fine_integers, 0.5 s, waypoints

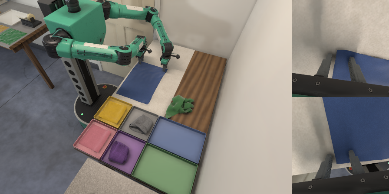R 381 257 14, 0 -1 -100, 1 -100 1, 39. L 604 259 13, 0 0 -100, 1 -100 0, 39. Base. Camera 922 -792 1013, -26 56 -79, 90 43 0
38060,25665,1441,31341,135,-59,3877,60368,25878,1335,31371,132,-41,3874,0,0,0

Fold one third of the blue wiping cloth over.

38169,24942,1165,31386,138,-42,2539,60287,25181,1141,31395,132,0,2729,-13,-12,0
